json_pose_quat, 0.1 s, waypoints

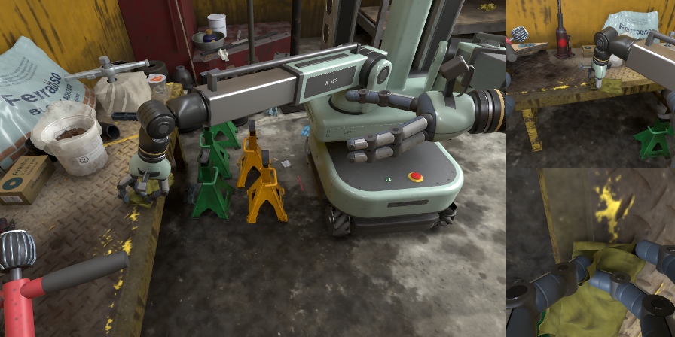R 387 -799 464, -1 -35 -94, -3 -94 35, 16, tips 0 -9 145, 12 45 147, -12 4 144. L 540 -370 759, -27 -95 -18, -96 28 0, 126, tips 0 75 145, 12 -74 147, -12 -74 147. Camera 916 -546 1024, -73 3 -68, 8 100 -4
{"right": {"position": [0.387, -0.799, 0.464], "rotation": [0.177, 0.984, -0.013, -0.003], "gripper": 0.016, "thumb": [0.000, -0.009, 0.145], "index": [0.012, 0.045, 0.147], "middle": [-0.012, 0.004, 0.144]}, "left": {"position": [0.540, -0.370, 0.759], "rotation": [0.513, 0.461, -0.613, 0.386], "gripper": 0.126, "thumb": [0.000, 0.075, 0.145], "index": [0.012, -0.074, 0.147], "middle": [-0.012, -0.074, 0.147]}}

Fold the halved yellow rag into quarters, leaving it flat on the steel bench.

{"right": {"position": [0.386, -0.798, 0.464], "rotation": [0.178, 0.982, 0.059, 0.011], "gripper": 0.014, "thumb": [0.000, -0.007, 0.145], "index": [0.012, 0.046, 0.147], "middle": [-0.012, 0.003, 0.144]}, "left": {"position": [0.540, -0.370, 0.760], "rotation": [0.512, 0.465, -0.612, 0.384]}}
